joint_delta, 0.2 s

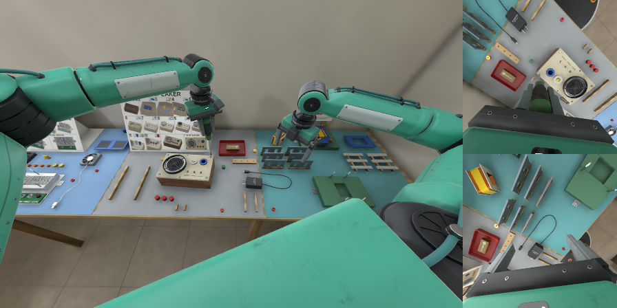R joints 76 79 -73 129 90 -94 -60, 424 -373 185, 0 0 -100, -94 -34 0, 110. L joints 102 4 -97 79 105 -86 -98, 576 -99 234, -3 0 -100, -14 99 0, 29. Torso joints 625. Base. Head -20 49. Camera 128 -29 611, 62 -23 -75, -34 -94 0

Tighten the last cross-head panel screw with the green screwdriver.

L514501483503516522781471 B500500500 E500500
